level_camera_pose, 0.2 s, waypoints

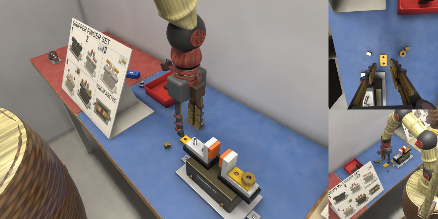R 26 475 464, -1 100 0, 76 1 64, 44. Camera 554, -6 66 75, 100 9 0
R506619366499600500576501564044

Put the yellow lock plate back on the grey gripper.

R507621366500600500576500564044
